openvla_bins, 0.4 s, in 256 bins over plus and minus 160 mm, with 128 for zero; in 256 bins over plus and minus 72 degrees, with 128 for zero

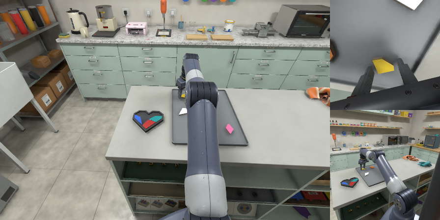R 112 -92 944, -7 67 74, -84 36 -40, 51. Base. Head -20 42. Camera 591, 0 -74 -67

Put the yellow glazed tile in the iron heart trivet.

128 129 129 128 128 128 55 128 128 128 128 128
